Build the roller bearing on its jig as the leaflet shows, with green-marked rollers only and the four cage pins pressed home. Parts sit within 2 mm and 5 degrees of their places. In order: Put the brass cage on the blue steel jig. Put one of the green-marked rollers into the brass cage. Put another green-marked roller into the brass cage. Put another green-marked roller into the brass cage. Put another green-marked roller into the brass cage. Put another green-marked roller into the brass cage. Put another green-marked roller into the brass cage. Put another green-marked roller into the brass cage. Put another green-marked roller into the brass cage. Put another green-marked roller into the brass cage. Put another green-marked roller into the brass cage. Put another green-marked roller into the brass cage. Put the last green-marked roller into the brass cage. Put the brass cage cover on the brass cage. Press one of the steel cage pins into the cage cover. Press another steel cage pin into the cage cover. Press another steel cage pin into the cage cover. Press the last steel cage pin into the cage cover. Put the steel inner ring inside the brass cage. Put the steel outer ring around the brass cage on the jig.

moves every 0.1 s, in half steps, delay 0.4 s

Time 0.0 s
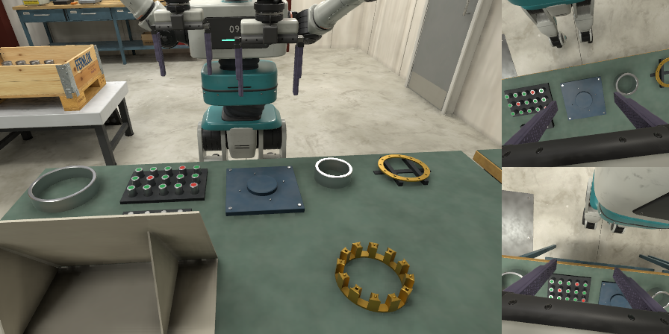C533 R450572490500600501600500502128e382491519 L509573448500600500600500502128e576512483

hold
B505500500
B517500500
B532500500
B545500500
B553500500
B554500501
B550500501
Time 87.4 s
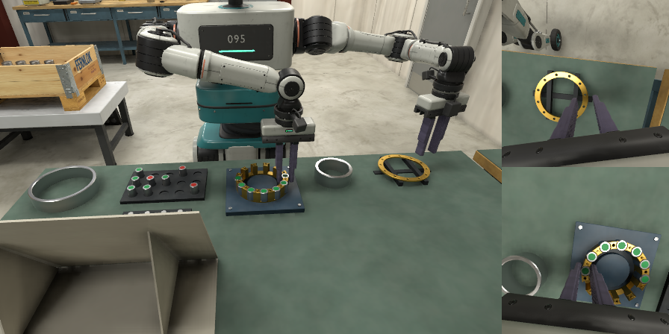C533 R521628428500600500400500495021e447543430 L625622452500600500595500530034e622564527

hold
hold
hold
hold
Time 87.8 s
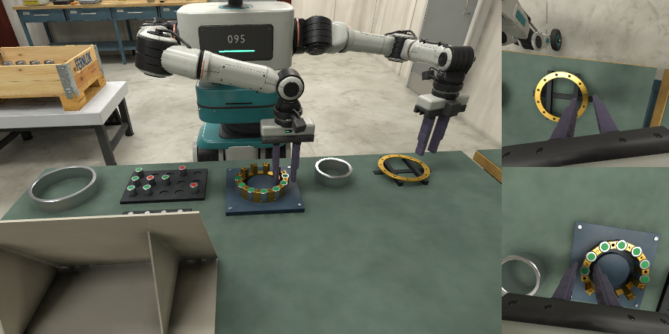C533 R520628428500600500400500495035e447543430 L625622452500600500595500530034e622564527

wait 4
R500496500
R500486500
R500470500
R498454502
R478452504500498500500
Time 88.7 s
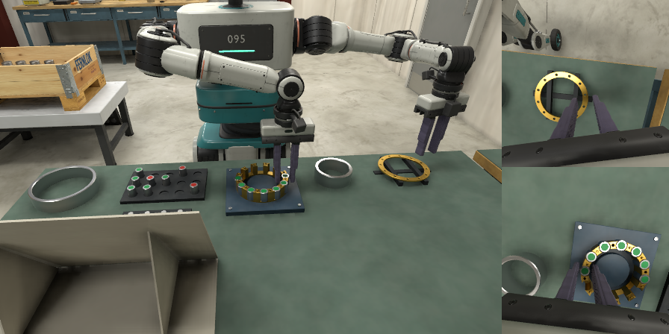C533 R520628428500600500400500495029e447542430 L625622452500600500595500530034e622564527

R448464507500492500500
R424480509500488500500
R414494511500488502500
R410502513502488502500e418486499
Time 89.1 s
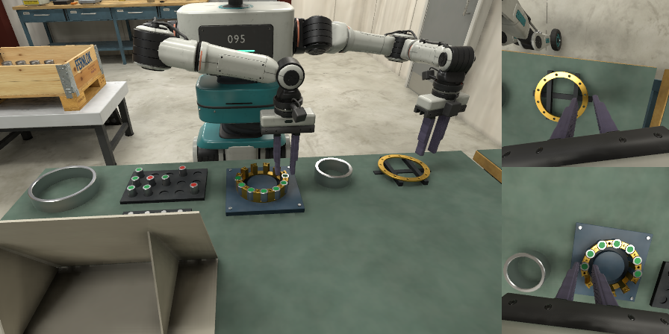C533 R519619429500600499400500494029e444538430 L625622452499600500595500530034e622564527

R408504513502486502500
R408504513502486502500
R408504513502486500500
R408504513500488500500
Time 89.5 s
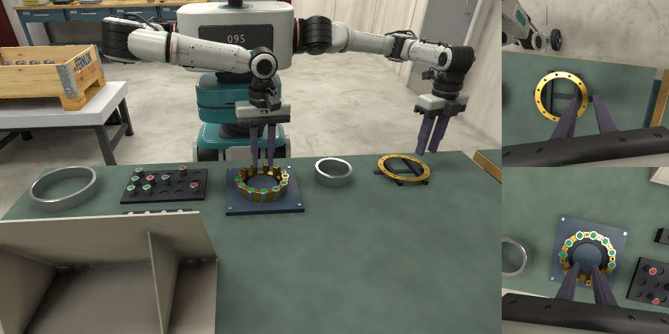C533 R500616431501600499401500485029e426534429 L625622452499600500595500530034e622564527

R408502513500488502500
R408502513502486502500
R408502511502486502500
R408504511500488502500
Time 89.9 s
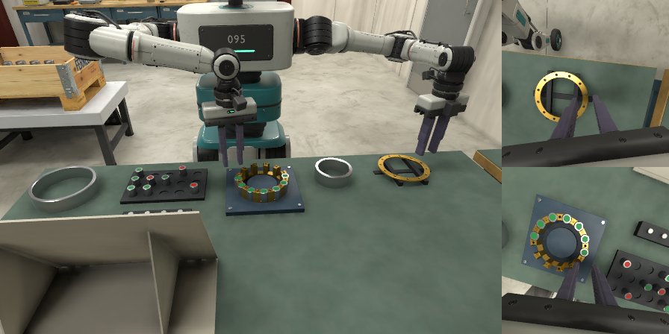C533 R480617434501600499403501475029e406533432 L625622452499600500595500530034e622564527

R408504513500488502500e415502555
R410504515500488502500
R410502513500488502500
R408502511502486502500
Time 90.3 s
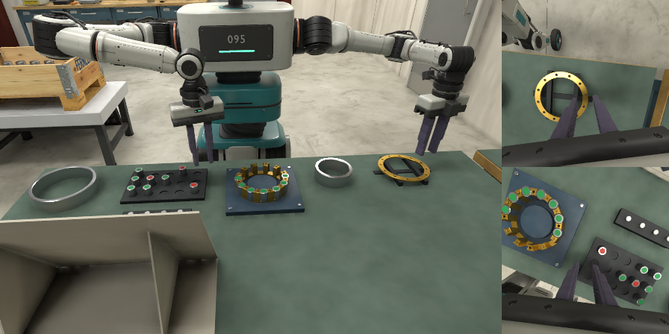C533 R459618437501600499406501465029e385535442 L625622452499600500595500530034e622564527

R408502513502486502500
R410502513500488502500
R414502513500488502500
R426506511500488502500
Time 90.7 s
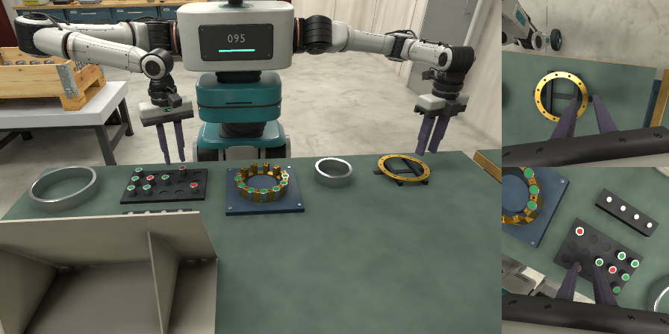C533 R439618440501600499410501456029e367538458 L625622452499600500595500530034e622563527

R442510507500492502500
R462518504500496502500
R480528502500498502500
R494530500
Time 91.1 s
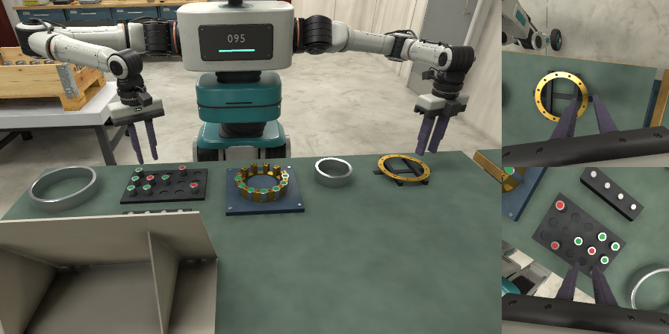C533 R421619443501600499415500448029e354544480 L625622452499600500595500530034e622563527

R500524500
R500516500
R500506500500500500500
hold
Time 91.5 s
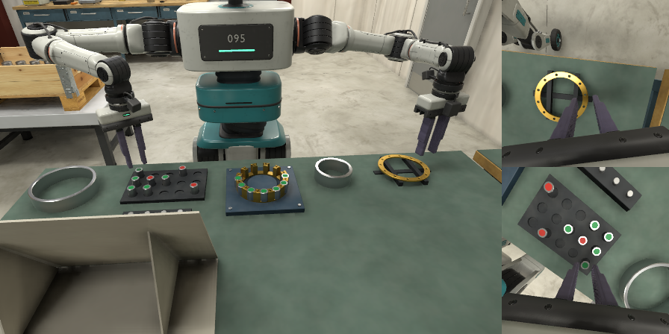C533 R415624444500600499416500446029e353547485 L625622452500600500595500530034e622563527

hold
R502502500
R504506500
R504512500
R500514502
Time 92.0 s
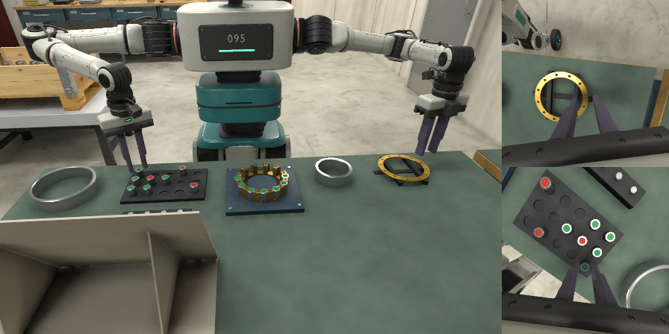C533 R415626444500600500416500446029e353547485 L625622452500600500595500530034e622563527

R498514502
R500514500
R502510500
R500506498
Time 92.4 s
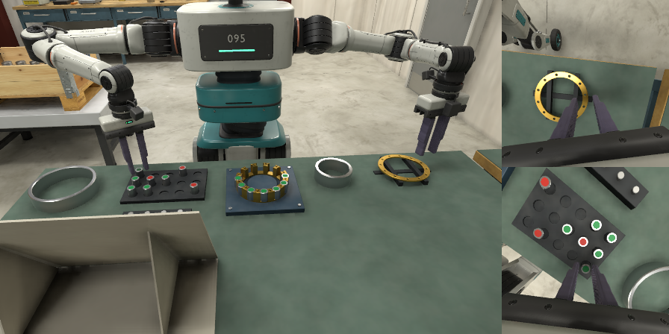C533 R416629444500600500416500446029e353547484 L625622452500600500595500530034e622563527

hold
hold
R500500500500500500471
hold
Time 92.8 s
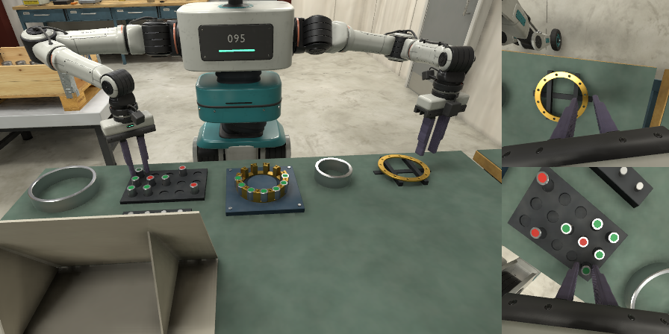C533 R416631444500600500416500446029e353548483 L625622452500600500595500530034e622563527

hold
hold
hold
hold
R500490500
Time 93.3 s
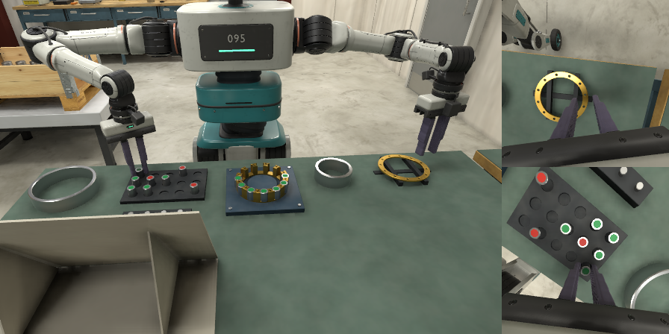C533 R416631444500600500416500446021e353548483 L625622452500600500595500530034e622563527

R500480500
R500462500
R506448502
R524440500e508476480
R544444496
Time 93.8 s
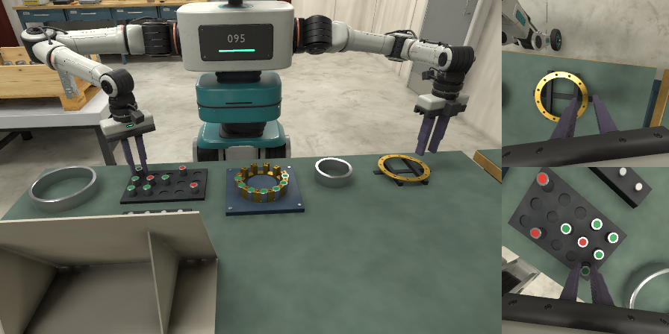C533 R416629444500600499416500446021e353547484 L625622452500600500595500530034e622563527

R568464495
R586488495
R592498493e561466401
R592500493
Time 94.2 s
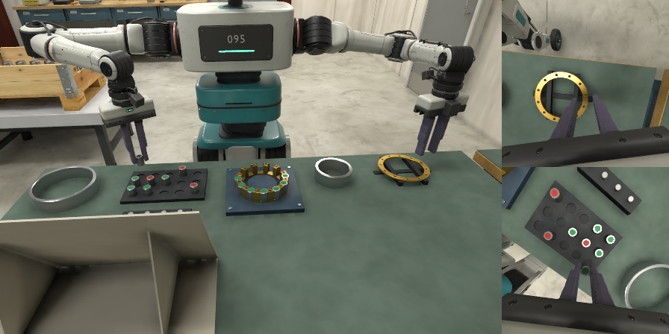C533 R421617444500600499416500446021e355543479 L625622452500600500595500530034e622564527

R590498493
R592498493
R592498493e585480431
R592500495
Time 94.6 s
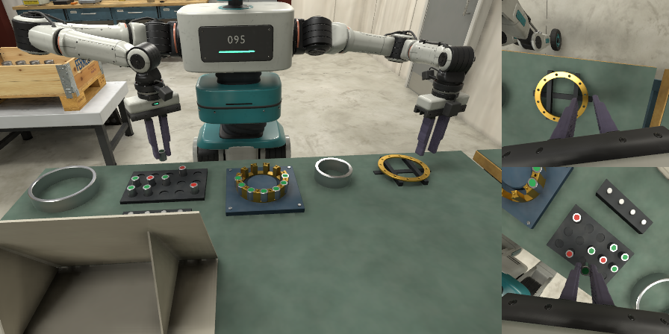C533 R440615442499600500416499446021e368535457 L625622452500600500595500530034e622564526

R592498493
R592498493
R590500493
R590500493e588496473
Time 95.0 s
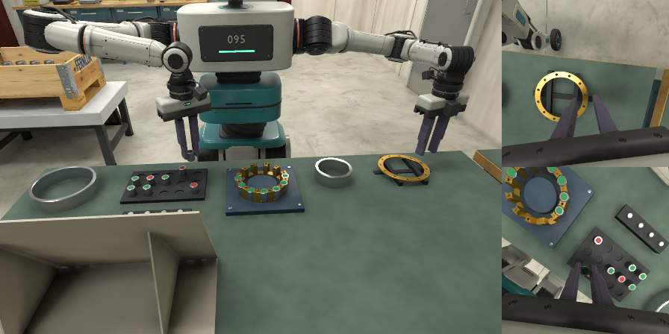C533 R460615441499600500416499446021e387531441 L625622452500600500595500530034e622564526

R590498493
R590498493
R590498493
R590498491
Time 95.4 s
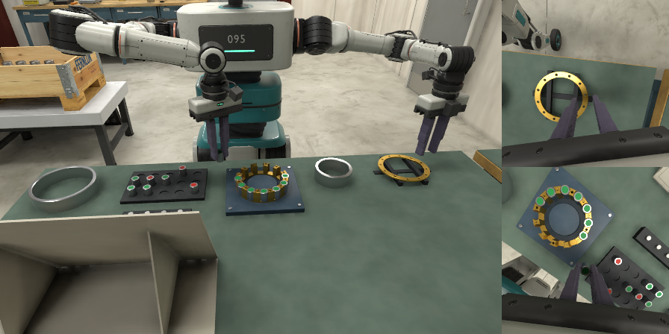C533 R483615439499600500416500446021e408531432 L625622452500600500595500530034e622564527

R588498493
R584500495
R568502495
R550506495
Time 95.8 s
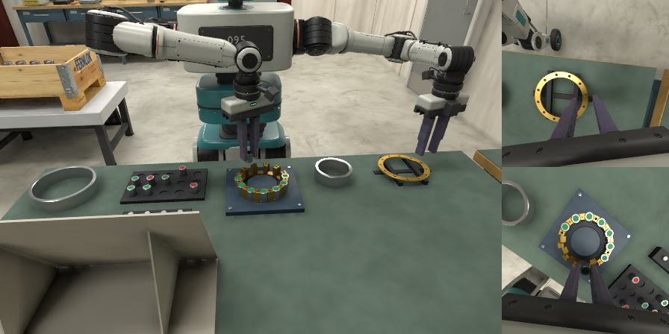C533 R501614437499600500416499446021e428532429 L625622452500600500595500530034e622564526

R530516496
R514524498
R504524500
R500518500
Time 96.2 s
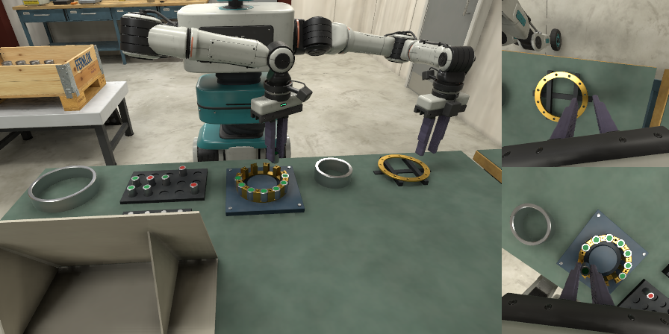C533 R517615436500600500416500446021e443534430 L625622452500600500595500530034e622564526

hold
R498502500
hold
R500500500
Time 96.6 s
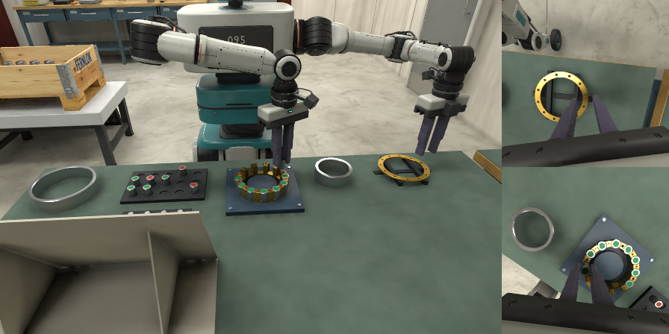C533 R518620436500600500416500446021e445537430 L625622452500600500595500530034e622564526

hold
R500502500
R498502502
R498504502
R500508500
R500510500
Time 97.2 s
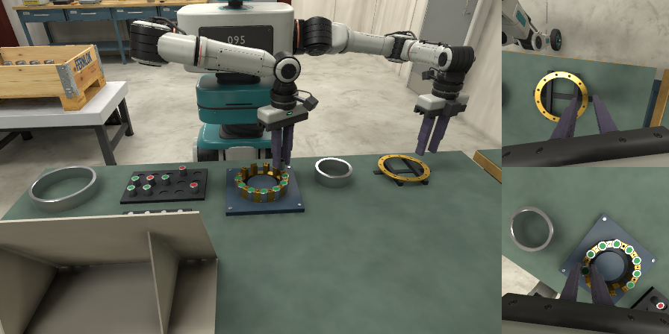C533 R518620436500600500416500446021e445537430 L625622452500600500595500530034e622564526

R500512500
R500514500
R500516500
R500516500
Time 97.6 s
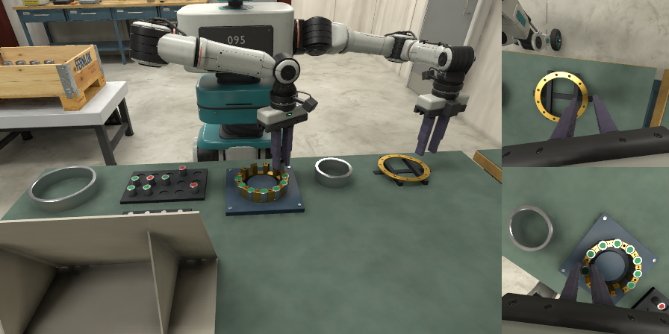C533 R518622436500600500416500446021e445538430 L625622452500600500595500530034e622564526

R500516500
R500514500
R500510500
hold
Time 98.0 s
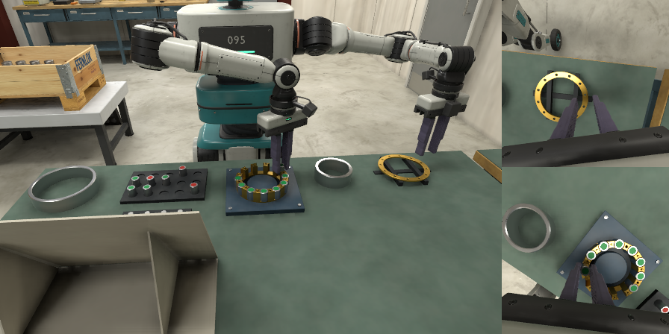C533 R518625436500600500416500446021e445540430 L625622452500600500595500530034e622564526

R500502500
hold
hold
R500502500500500500515
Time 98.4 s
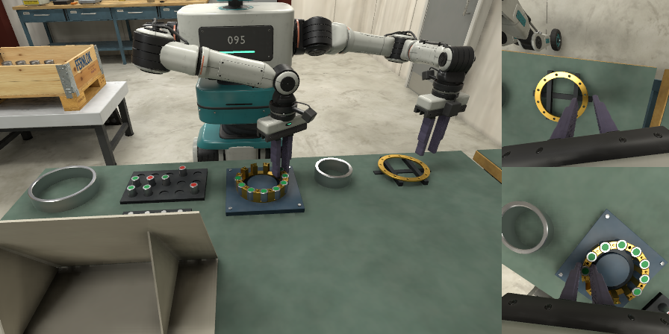C533 R518628436500600500416500446021e446541430 L625622452500600500595500530034e622564526

R500502500500500500508
hold
hold
hold
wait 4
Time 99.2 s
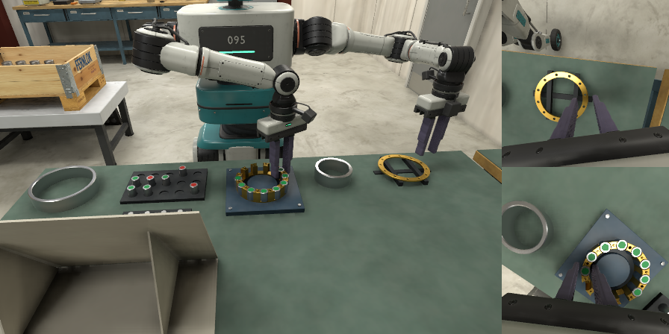C533 R518628436500600500416500446029e446541430 L625622452500600500595500530034e622564526

hold
R500496500
R500488500
R498472500
R498456500
R480454500500496500500
R450462499500490500500
R426476497500486500500
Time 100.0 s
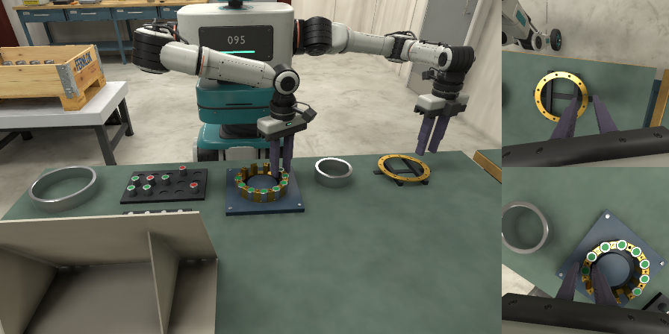C533 R518626436500600500416500446029e445539430 L625622452500600500595500530034e622564526

R416492495500486500500
R412502495502484502500
R410504497502484502500e416492503
R410504497500484502500
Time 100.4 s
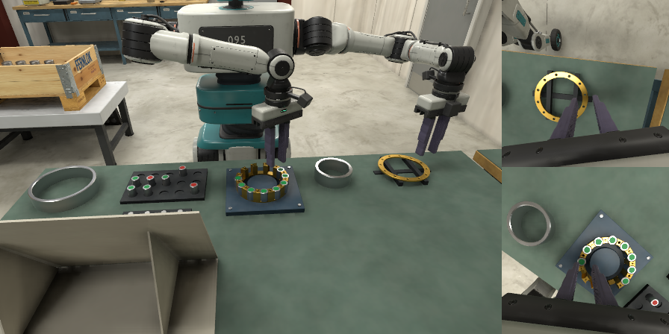C533 R511617436501600499419500442029e434534429 L625622452499600500595500530034e622564526

R412504497500484502500
R414504497502484502500
R414504497502484500500
R412504497500484500500
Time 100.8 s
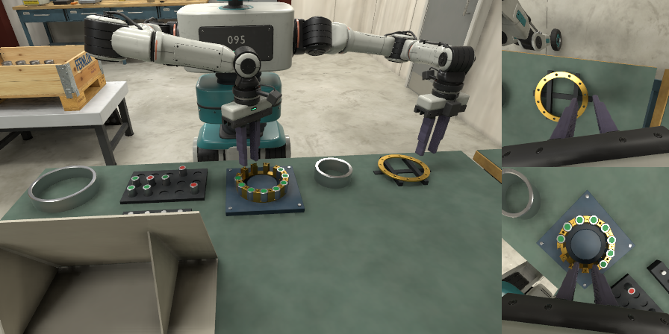C533 R491617435501600499426500432029e415533430 L625622452499600500595500530034e622563527

R412504497500482502500
R412502497500482502500
R410502497500484502500e419502553
R412504497500486502500
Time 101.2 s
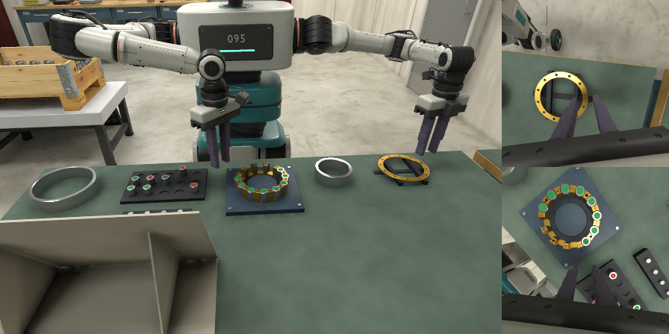C533 R469618435501600499437500423029e395534436 L625622452499600500595500530034e622564527

R418504497500486502500
R432506497500486502500
R448512497500490502500
R466520498502494502500
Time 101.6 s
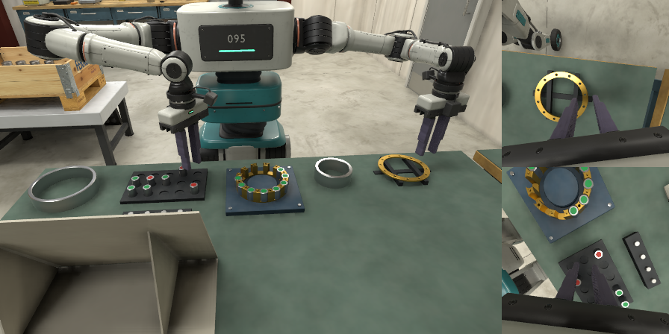C533 R452618435501600499446500416029e376536448 L625622452499600500595500530034e622564527

R484528500
R496528500
R500522500
R500514500
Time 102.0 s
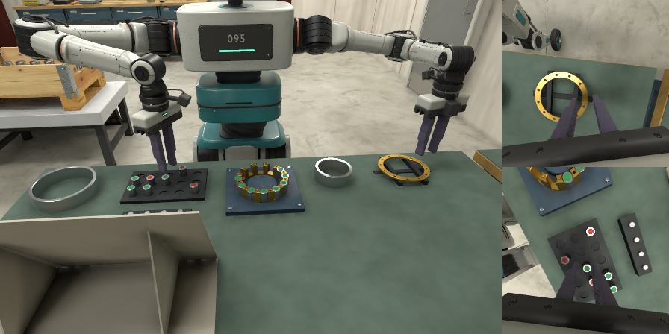C533 R438621434501600499454500411029e367539457 L625622452499600500595500530034e622564527

R500506500
hold
hold
R500502500
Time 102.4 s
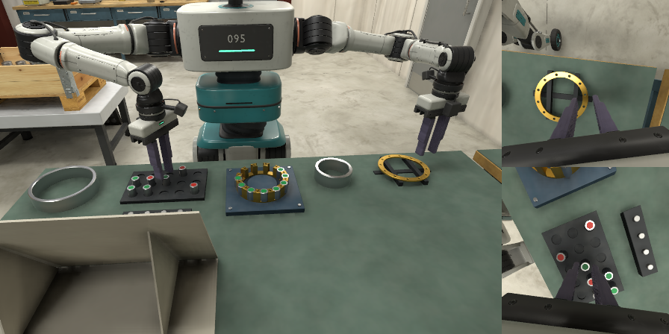C533 R437626434500600500454500411029e367541457 L625622452500600500595500530034e622564527

R500506500
R500512500
R500514500
R500516500
R500514498
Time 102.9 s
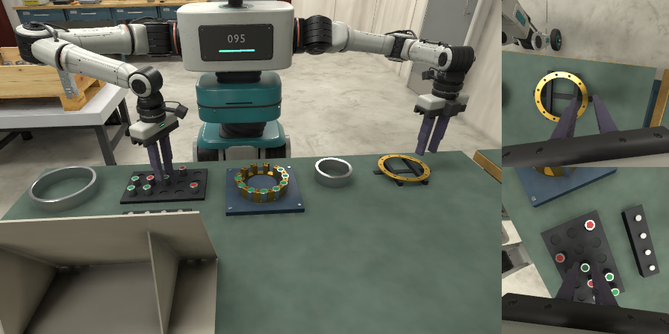C533 R437627434500600500454500411029e367542457 L625622452500600500595500530034e622564527

R500510498
R500506500
hold
hold
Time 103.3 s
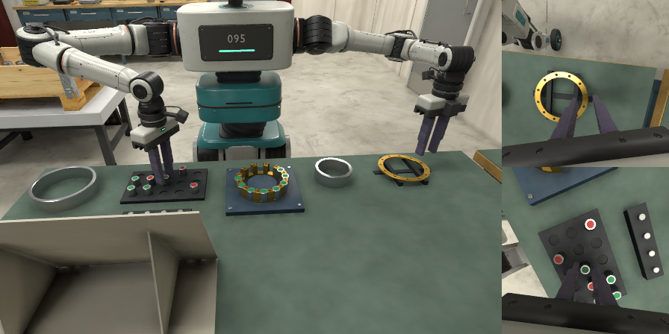C533 R437630434500600500454500411029e368543456 L625622452500600500595500530034e622564527

R500500500500500500471
hold
hold
hold
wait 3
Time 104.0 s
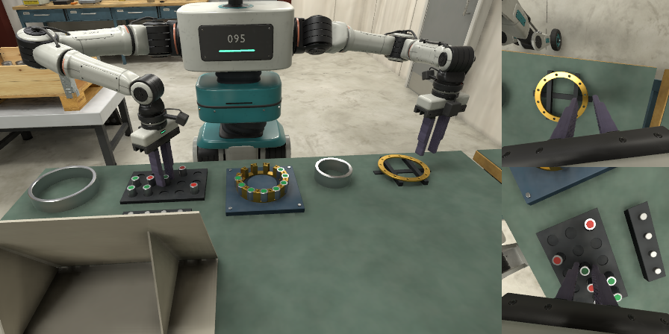C533 R437631434500600500454500411028e368544456 L625622452500600500595500530034e622564527

hold
R502490500
R502478502e498484504
R500460502
R504444500
R528440502
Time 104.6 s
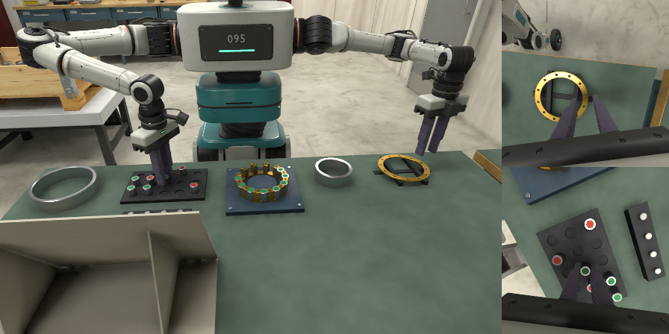C533 R437630434500600500454500411021e368543456 L625622452500600500595500530034e622564527

R552448507
R574468509500500500500
R588488509e575476437
R592498509
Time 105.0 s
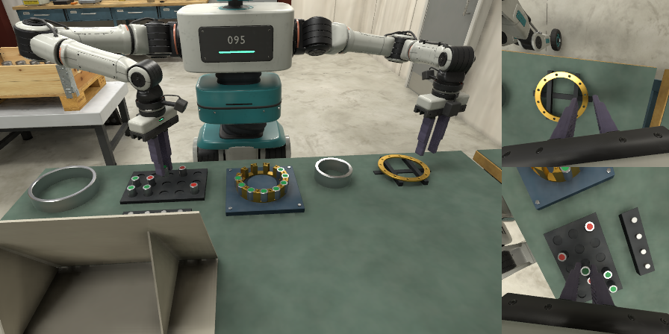C533 R439619434501600500454500411021e369538456 L625622452500600500595500530034e622564526

R592500511
R592500511
R592498511
R592498511e592490467
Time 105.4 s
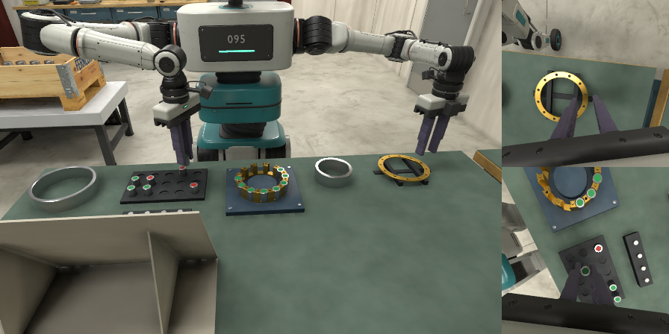C533 R458615436500600500454500411021e385533442 L625622452500600500595500530034e622563527

R592498511
R592496511
R592498511
R592498509
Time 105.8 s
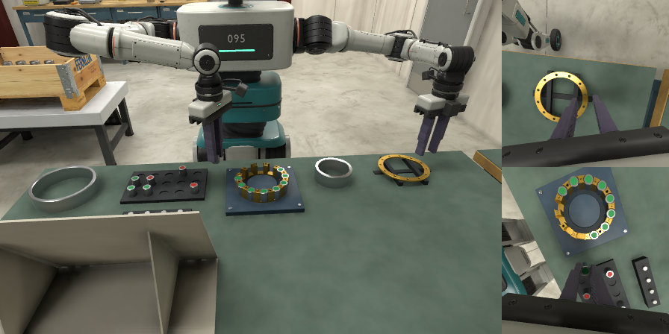C533 R478615439500600500454500411021e405531433 L625622452500600500595500530034e622563527

R588498507
R572500507
R554504507
R532514504
